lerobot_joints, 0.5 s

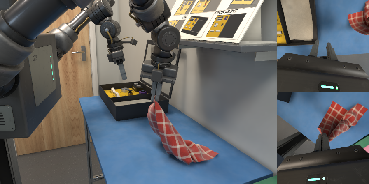R joints 131 8 -126 99 -41 40 -60, 502 -48 211, -8 17 -98, 92 -37 -14, 2. L joints 137 31 -108 140 -69 17 18, 406 200 232, 25 0 -97, 0 -100 0, 26. Torso joints 645. Base. Camera 373 -690 434, 10 95 -30, 99 -11 1
{"right_j1.pos": 131.5, "right_j2.pos": 8.1, "right_j3.pos": -126.4, "right_j4.pos": 99.1, "right_j5.pos": -41.4, "right_j6.pos": 40.0, "right_j7.pos": -60.3, "right_grip.pos": 2, "left_j1.pos": 137.0, "left_j2.pos": 30.9, "left_j3.pos": -107.5, "left_j4.pos": 140.0, "left_j5.pos": -68.9, "left_j6.pos": 17.4, "left_j7.pos": 18.2, "left_grip.pos": 24, "t1.pos": 644.9, "forward.pos": 0.0, "left.pos": 0.0, "turn_left.pos": 0.0}

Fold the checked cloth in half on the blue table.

{"right_j1.pos": 148.9, "right_j2.pos": 0.3, "right_j3.pos": -125.3, "right_j4.pos": 101.4, "right_j5.pos": -46.8, "right_j6.pos": 40.3, "right_j7.pos": -87.9, "right_grip.pos": 0, "left_j1.pos": 137.0, "left_j2.pos": 30.9, "left_j3.pos": -107.5, "left_j4.pos": 140.0, "left_j5.pos": -68.9, "left_j6.pos": 17.4, "left_j7.pos": 18.2, "left_grip.pos": 24, "t1.pos": 644.6, "forward.pos": 0.0, "left.pos": 0.0, "turn_left.pos": 0.0}
